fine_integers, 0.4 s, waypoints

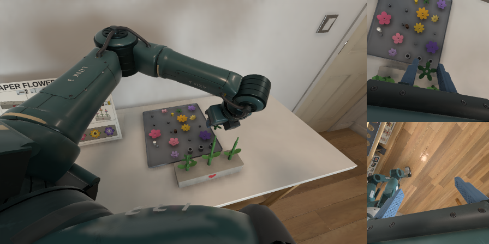R 230 -542 1149, 0 0 -100, 0 -100 0, 110. L 466 90 1014, 37 34 -87, 67 -74 -1, 39. Base. Head 26 44. Camera 103 36 1357, 65 31 -70, 44 -90 0
22954,-54156,114886,31404,-1,3,11000,46603,8990,101406,-26723,-10286,-7107,3937,0,0,0,4525,7697

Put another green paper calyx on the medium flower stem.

22942,-54177,114810,31414,-1,9,11000,45380,1695,102068,-25332,-12642,-6752,3535,-7,-7,4,4512,7691
